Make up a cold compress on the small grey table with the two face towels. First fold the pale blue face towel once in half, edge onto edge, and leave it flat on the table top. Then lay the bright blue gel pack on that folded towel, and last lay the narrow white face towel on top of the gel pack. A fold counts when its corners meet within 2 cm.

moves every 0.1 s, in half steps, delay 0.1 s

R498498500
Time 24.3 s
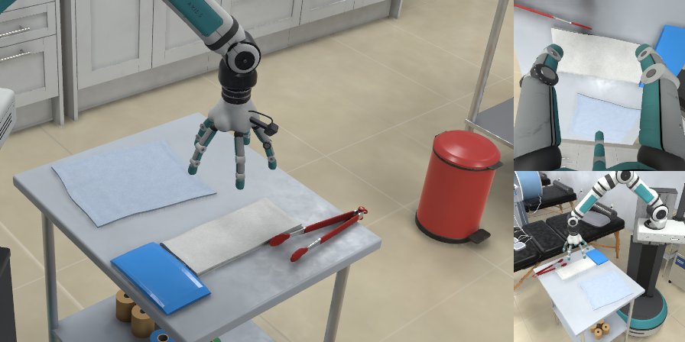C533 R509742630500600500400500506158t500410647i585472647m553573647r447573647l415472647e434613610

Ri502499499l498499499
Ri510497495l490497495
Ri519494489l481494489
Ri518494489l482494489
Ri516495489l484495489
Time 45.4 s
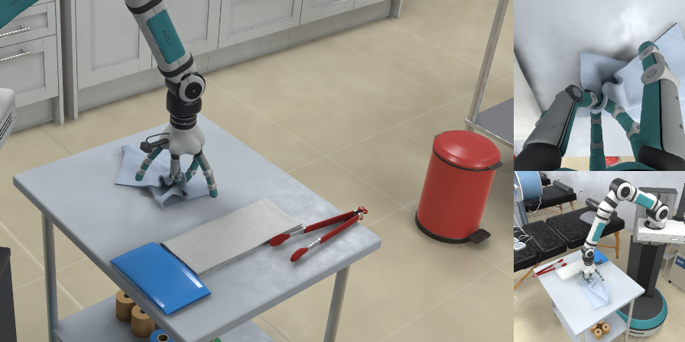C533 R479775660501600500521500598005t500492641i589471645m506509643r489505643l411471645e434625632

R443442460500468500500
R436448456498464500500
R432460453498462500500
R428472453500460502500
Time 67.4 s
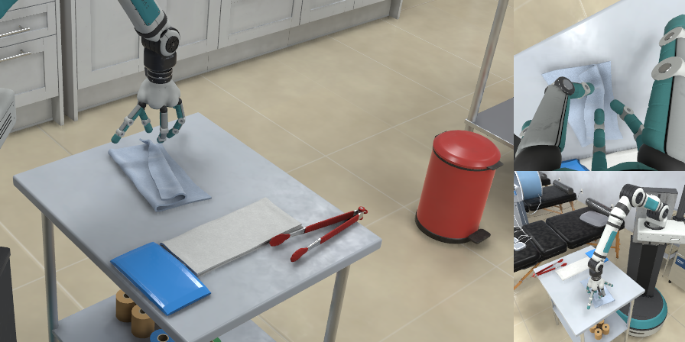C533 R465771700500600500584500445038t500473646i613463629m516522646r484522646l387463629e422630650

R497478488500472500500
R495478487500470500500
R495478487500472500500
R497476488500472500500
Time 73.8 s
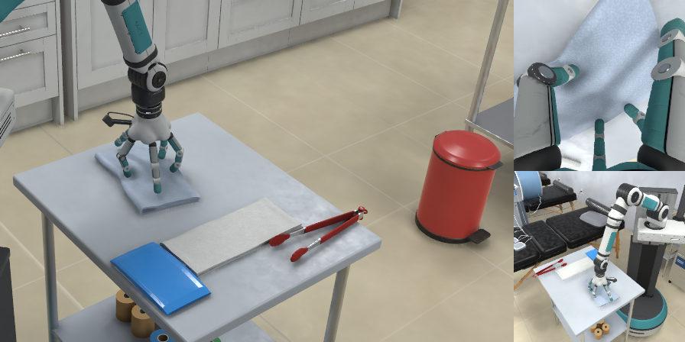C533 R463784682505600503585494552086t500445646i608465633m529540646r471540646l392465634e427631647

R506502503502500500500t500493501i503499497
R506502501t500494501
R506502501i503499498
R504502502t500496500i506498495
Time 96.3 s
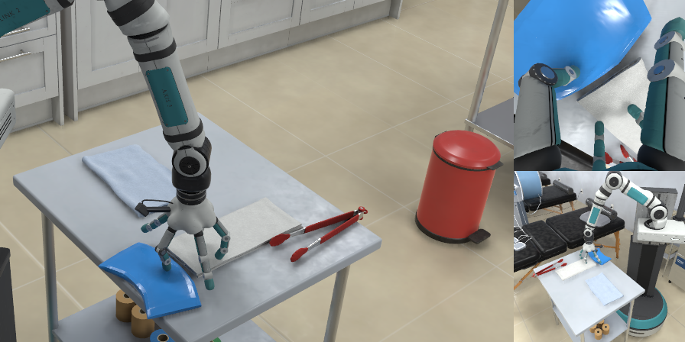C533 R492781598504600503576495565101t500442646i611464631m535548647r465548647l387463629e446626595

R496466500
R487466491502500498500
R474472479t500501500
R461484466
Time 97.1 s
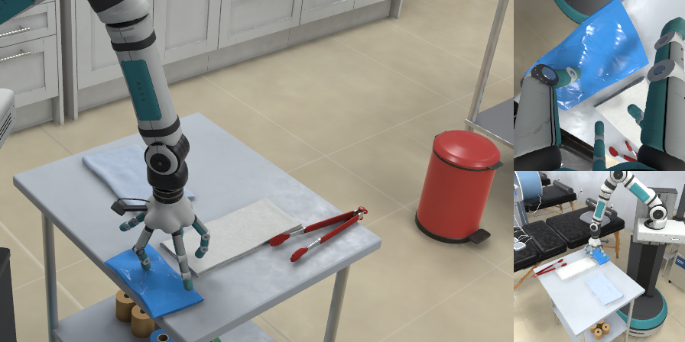C533 R479775587505600504576493565100t500444646i611464631m535548647r465548647l387463629e439618587

R479508484t500498500
R489504493t500497500
hold
hold
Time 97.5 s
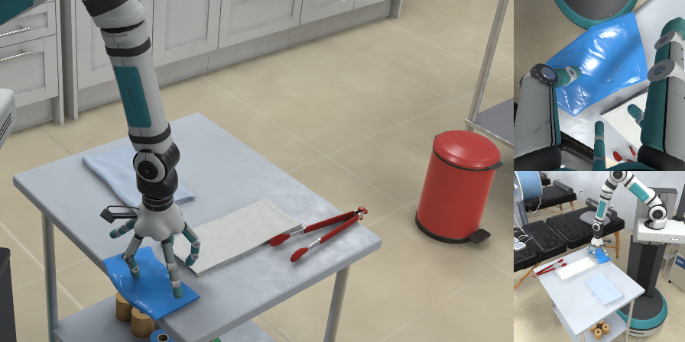C533 R477777585505600504576493565101t500442647i611464631m535548647r465548647l387463629e440618586

Rt500498500
hold
hold
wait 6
R500502502495500508500
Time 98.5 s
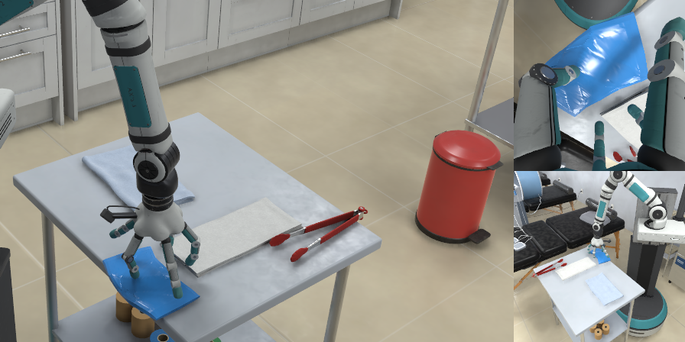C533 R477777585505600504576493565102t500441647i611464631m535548647r465548647l387463629e440618586

R502508504489500513500
R503512506482500518500
R503512506480500522500
R504512504480500522500
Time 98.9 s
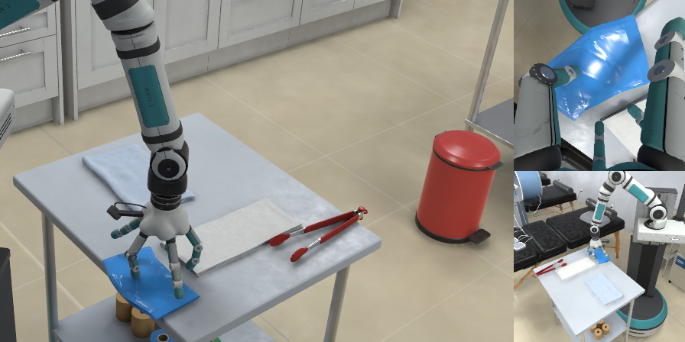C533 R477779585492599494576510565102t500441647i611464631m535548647r465548647l387463629e444623591

R502512504480500520500
R500510502482500518500
R500506502487500513500
R500504502491500509500
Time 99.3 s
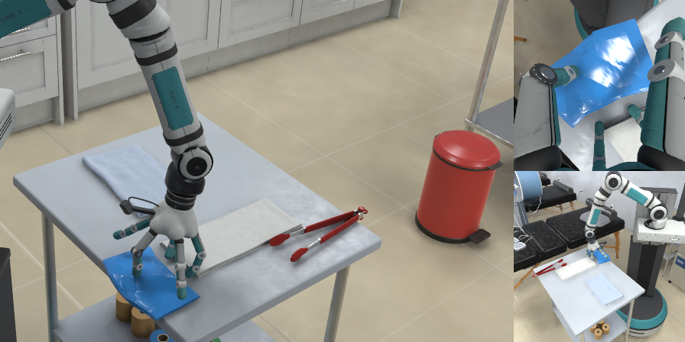C533 R478781586479596482573528562102t500441647i611464631m535548647r465548647l387463629e448629595

R500502502495500506500
hold
hold
hold
hold
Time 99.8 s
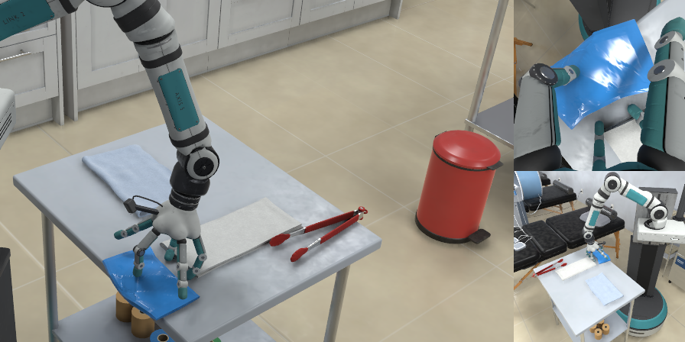C533 R478782586477595480572530562101t500441647i611464631m535547646r465547646l387463629e449630596

hold
Rm499500500
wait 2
Rr500501500
Rm500501500
Rt500502500i501499498m498498500r502498500
Rt500505500m497496500r503496500
R498500500t500505500
Rt500505500i503499497m497496500r503496500
Rt500505500m497496500r503496500
Rt500505500m497496500r503496500
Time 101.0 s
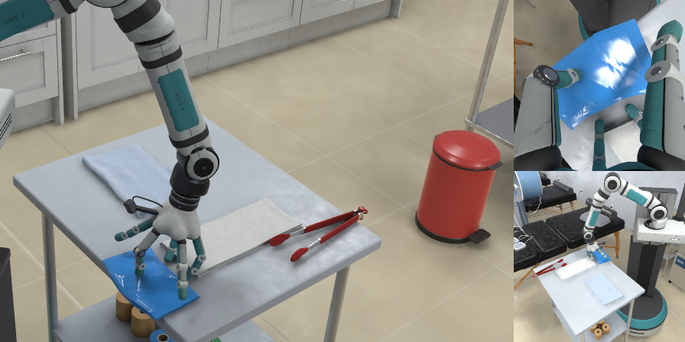C533 R478782586477595480572531562090t500448647i609464633m531543646r468543646l387463629e449630596

Rt500505500m497496500r503496500
Rt500505500m497496500r503496500
Rt500505500m497496500r503496500
Rt500505500m497496500r503496500
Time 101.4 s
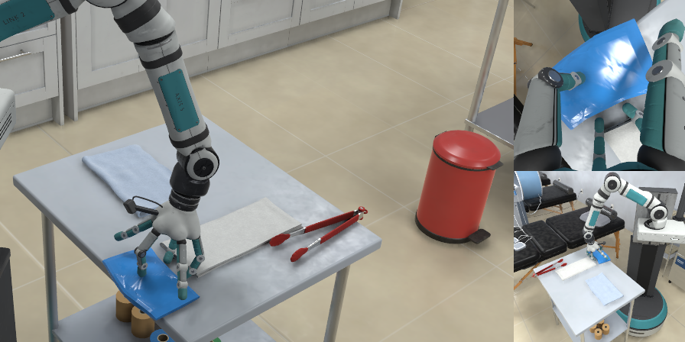C533 R478782586477595480572531562078t500454647i610464632m528539647r472539646l387463629e449630596

Rt500505500m497496500r503496500
Rt500505500m497496500r503496500
Rt500505500m497496500r503496500
Rt500505500m497496500r503496500
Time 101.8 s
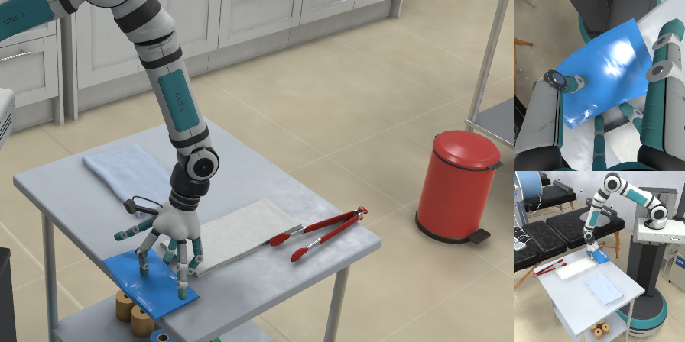C533 R478782586477595480572531562067t500461647i610464632m525535647r475534646l387463629e449630596

Rt500505500m497496500r503496500
Rt500505500m497496500r503496500
Rt500505500m497496500r503496500
Rt500506500m497496500r503496500
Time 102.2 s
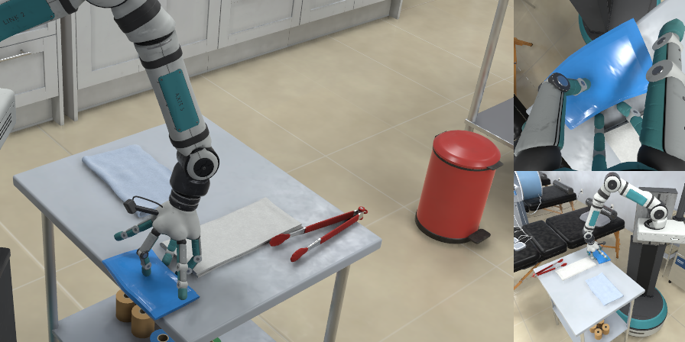C533 R478782586477595480572531562056t500466647i610464632m522531647r478530647l387463629e449630596

Rt500506500m497495500r503496500
Rt500506500m497495500r503496500
Rt500506500m497495500r503496500
Rt500507499m496495499r503496500
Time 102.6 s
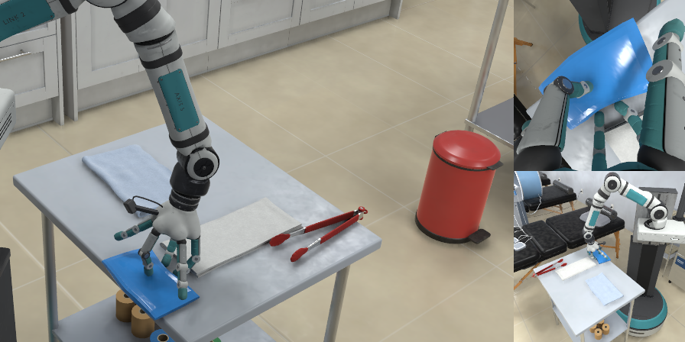C533 R478782586477595480572531562046t500472647i610464632m519527647r481526647l387463629e449630596

Rt500507499m496495499r503496500
Rt500507499m496495499r503495500
Rt500506500m497495500r503495500
Rt500506500m497495500r504495500
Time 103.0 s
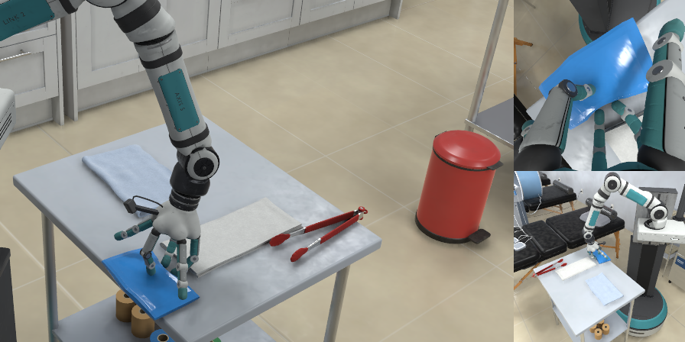C533 R478782586476595480572531562036t500478647i610464632m516523647r484522647l387463629e449630596

Rt500507499m497495499r504495499
Rt500508498m497494499r504495499
Rt500508498m497494499r504494499
Rt500507499
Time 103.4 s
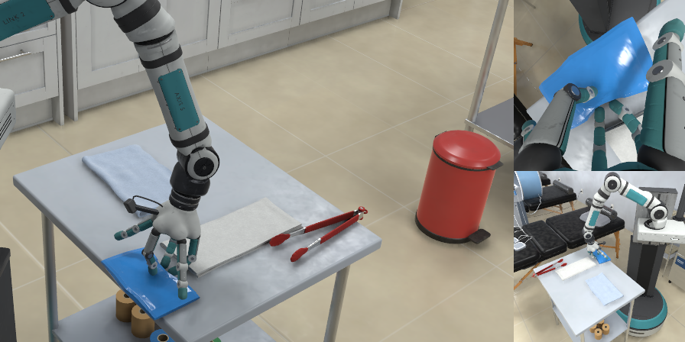C533 R478782586476595480572531562025t500484647i610464632m514520647r488518647l387463629e449630596

Rt500506499m497494499r503495499
Rt500501499m497494499r503495500
Rm497494499
Rm497494499r503495500
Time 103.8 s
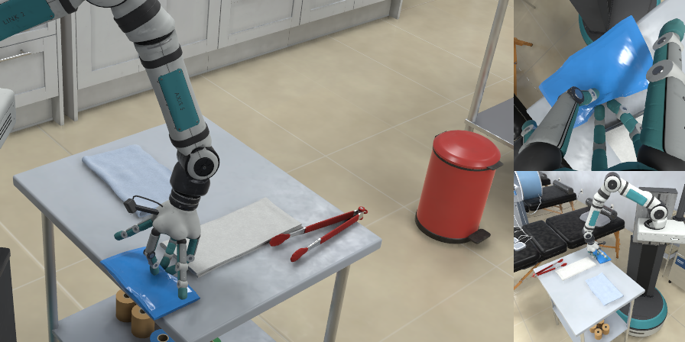C533 R478782586476595480572531562018t500485648i610464632m511517647r490514647l387463629e449630596

Rm496494499r504494499
Rm496494499r504494499
Rm496494499r504494499
Rm496494499r505493501
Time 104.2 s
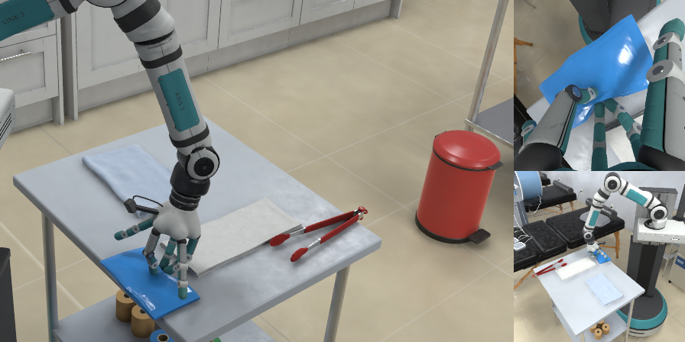C533 R478782586476595480572531562013t500483648i610464632m509513648r493510648l387463629e449630596

Rm496494499r505492501
Rm496493500r506491499
Rm494492501
Rm493493499
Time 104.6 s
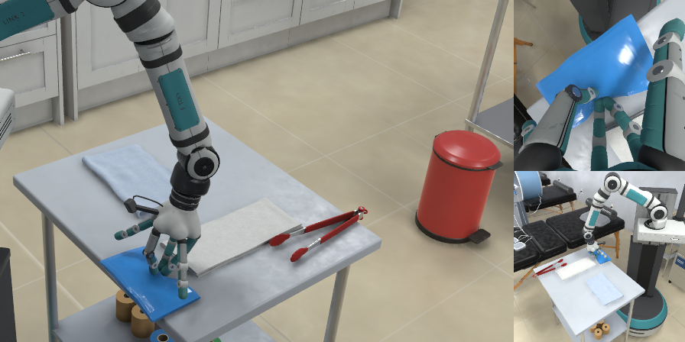C533 R478782586477595480572531562006t500485647i610464632m508508649r495505651l387463629e449630596

Rm493494498r505496497
Rt500502499r504500499
Rt500508496i501500499m491493494r508496496l502500501
Rt500514492i498501502m487488491r512491493l505501504
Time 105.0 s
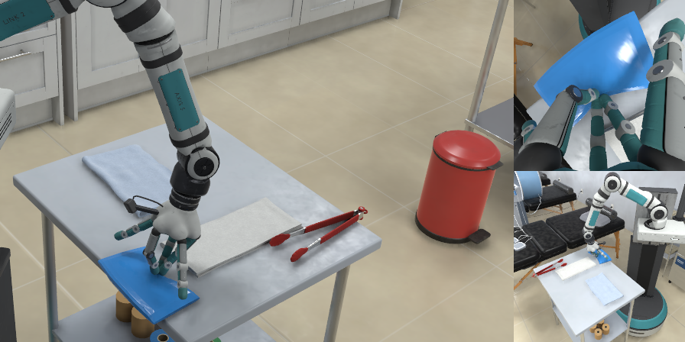C533 R478782586476595480572531562001t500486647i610464632m506503650r495499648l387463629e449630596

Rt500516490i495502504m486486488r514489490l506502505
Ri494502505m486487489l506502505
R498502500i494502505l506502505
Ri494502505l506502505
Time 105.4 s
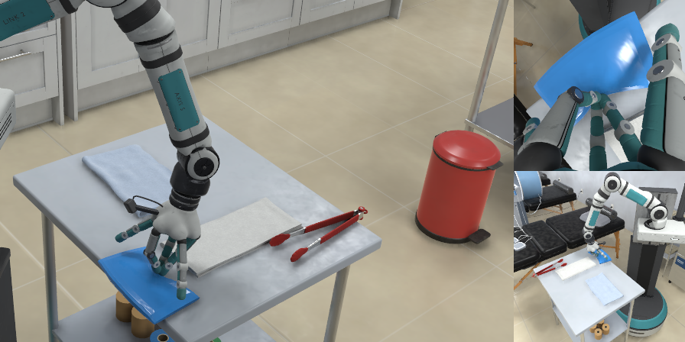C533 R478782586476595480572531562000t500491644i605466636m505500648r494499649l394465635e449630596

Rl506502504
R498500500i497501502l506502504
Rl506502504
R498502500l506502504
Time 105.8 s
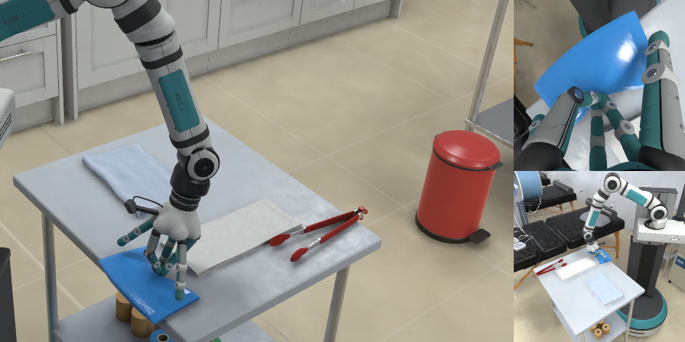C533 R478782586476595480572531562000t500491644i600468640m505500648r494500649l401467640e449631596

Ri498501501l507502504
R496502500l505502503
Ri497501502
R498502500i496501502l503501501
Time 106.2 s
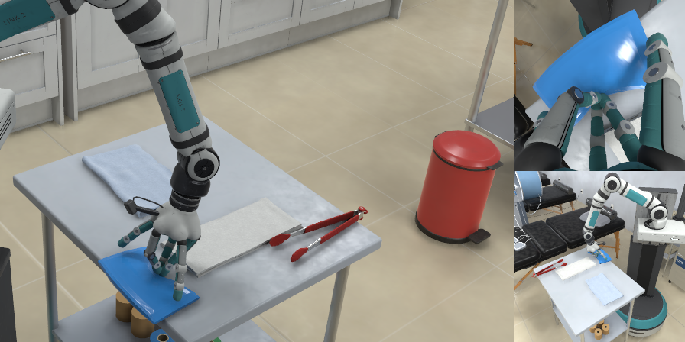C533 R478783586476595480572531562000t500491644i598468641m505500649r494500649l407470644e449631596

R498502500l502501501
hold
R496502500i497501501l502501501
Ri497501501
R498504500i497501501
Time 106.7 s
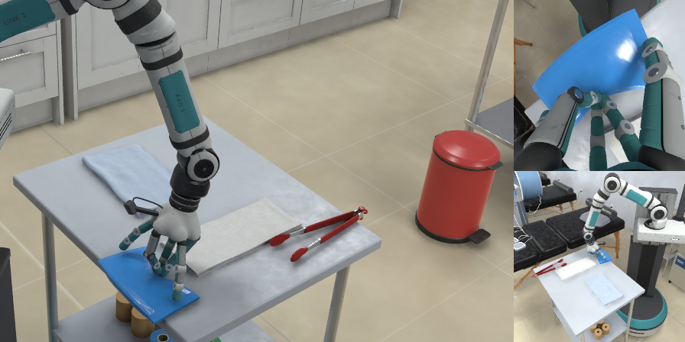C533 R478783586476595480572531562000t500491644i592470644m505500648r494500649l410471645e449631596

Ri497501501
hold
R496500498
hold
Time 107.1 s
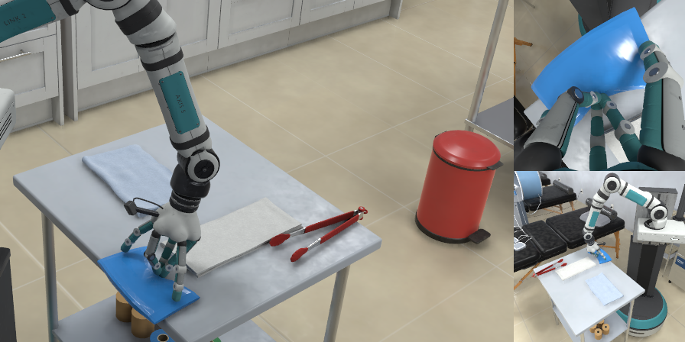C533 R478783586476595480572531562000t500491644i589471645m506500648r494500649l411471645e449631596

hold
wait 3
R498492500502500498500
R498480500505500494500
R498470500507500491500
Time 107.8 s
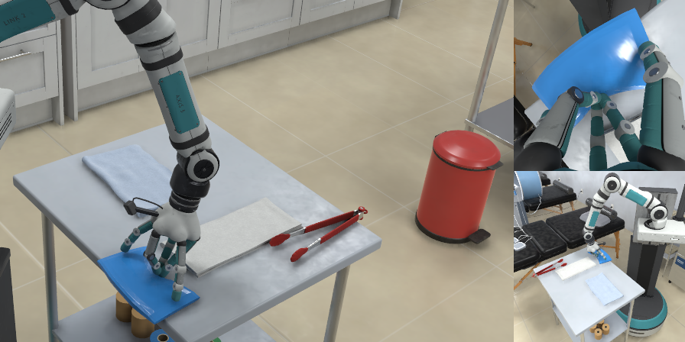C533 R478782586477596481572530562000t500492644i589471645m506500648r494500649l411471645e448629596

R500464502509500489500
R500464502509500489500
R500472502507500491500t500498503i524492484m495501499r505501499l476492484
R500486500t500500503m494500499r506500499
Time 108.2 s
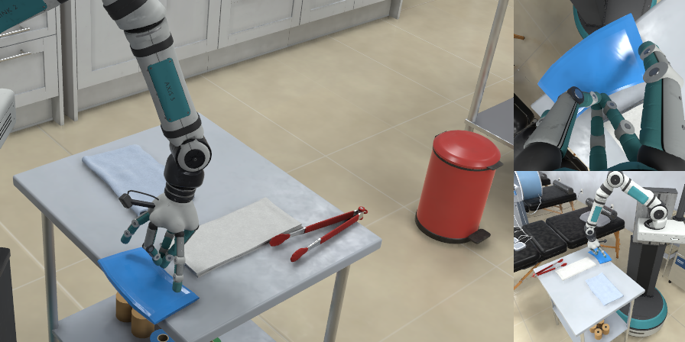C533 R478775586485598487574520564000t500492644i589471645m506500649r494500649l411471645e443621594

R500494500m496502500r504502500
Rt500503501
Rt500505500
Rt500504498i498501502m493497497r507496497l500500499
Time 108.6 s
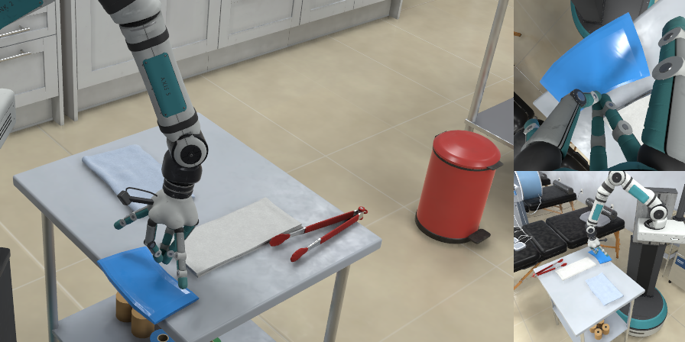C533 R478774586486598488575519564000t500492647i612463629m506503650r494503650l389464631e442621594

Ri495502505r507496497l502501502
R498496500t500503497i494502505l503501502
R498492500502500498500i495502504l502500501
R498492502m495497497r506496497l501500501
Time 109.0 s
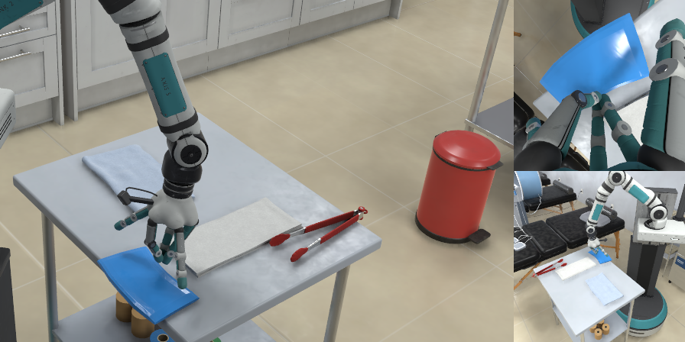C533 R478774586486598488575519564000t500492647i608465634m506503650r494503650l392465634e442620593

Ri496501503l505501503
Ri496501503r506497497l505502504
R500498500l503501502
Rt500504498l502501502
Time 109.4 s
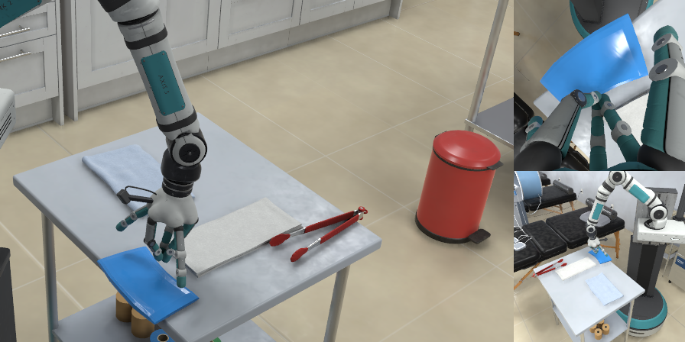C533 R478773586487598488575518564000t500492647i603466637m506502649r494502650l397466637e442620593

Rt500504498r505498498
hold
R496496502504500496500t500499499m498502500r501501500l501500500
R490492503511502489500t500481502i504499497m510517504r490517504l496499496
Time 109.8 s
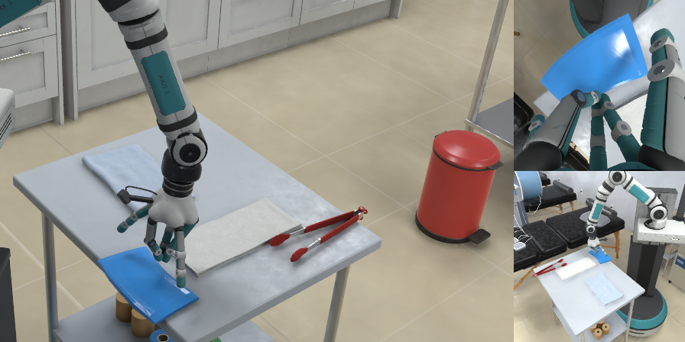C533 R478773586488599490575516564000t500491647i602467638m506501649r494501649l398467638e441620593

R484488500518502484500t500461502i509497493m524536502r476535502l491497493
R484490496522500480500t500461500i510497492m525538497r475537497l490497492
R487492491522500480500t500475498m519529495r481529495l492498494
R487496489518500484500t500488498i503499497m510517495r490517495l497499497
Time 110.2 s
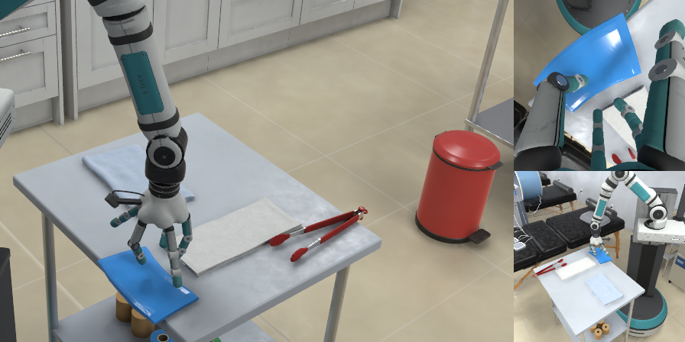C533 R476771586501600504576497565074t500452648i612464630m527534649r472533649l389464631e437614587

R487498489515500487500t500496499
R487500489513500489500r499504499
R485502487513500489500i502499498
R483504486513498489500i503499497
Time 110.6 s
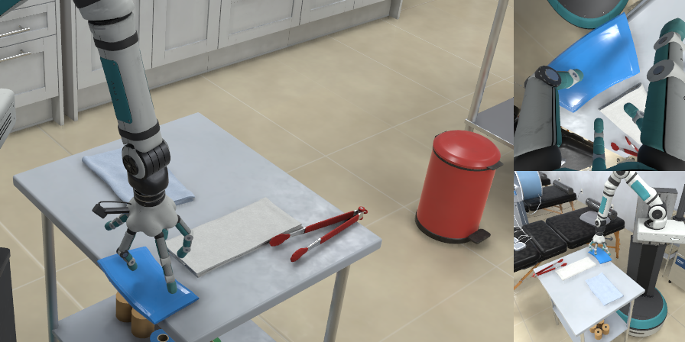C533 R473772584510599514576484563088t500448647i610464631m531542647r469541647l387463629e435613581

R478506482515498489500m499500500
R472508477515498491500
R470512475513500489500
R468518473509500489500
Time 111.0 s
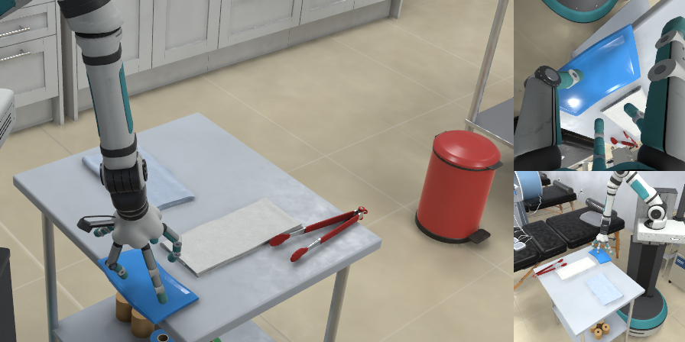C533 R468773579517596524574472561088t500448647i612464630m530542647r469542647l387463629e434615572

R474526477507500491500
R483528486505498494500
R489524493
R494518497500500498500
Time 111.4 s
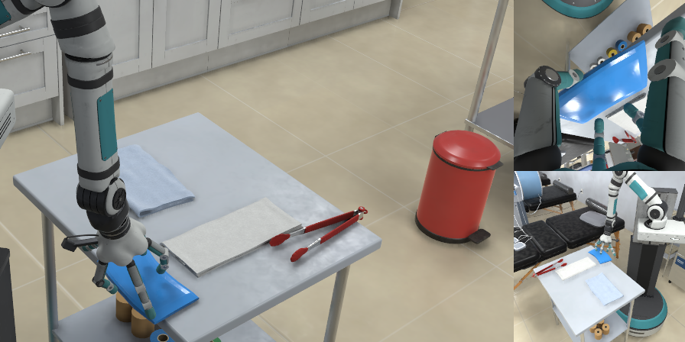C533 R464779576521594528572466561088t500448647i612464630m530542647r469542647l387463629e436620565

hold
R498502502
hold
hold
R500508504
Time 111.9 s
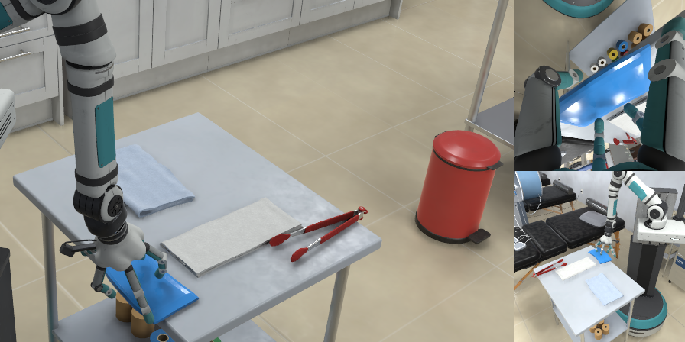C533 R464780575522594528572466561088t500448647i612464630m530542647r469542647l387463629e436621565

R501516506
R505516507
R507510509
R509506513
